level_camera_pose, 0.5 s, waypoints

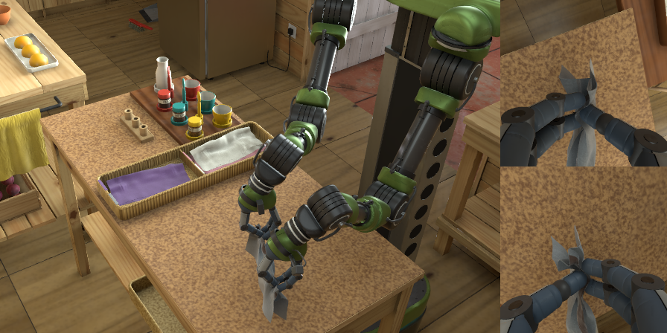R 65 1028 1053, 15 99 -1, 97 -14 20, 0, tips 0 -6 142, 12 7 144, -12 7 144. L 95 1029 893, -14 99 -6, -97 -15 -17, 0, tips 0 5 141, 12 -7 144, -12 -7 144. Base. Camera 1183, 2 61 79, 100 -3 0
R516757513515599499597486520000t500500500i500500500m500500500 L524757473486599494403485483000t500500500i500500500m500500500 B500500500

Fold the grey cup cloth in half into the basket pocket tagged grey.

R521756514523597495597477503000t500511495i500489495m500489495 L520757474477597496403477502000t500488494i500510496m500510496
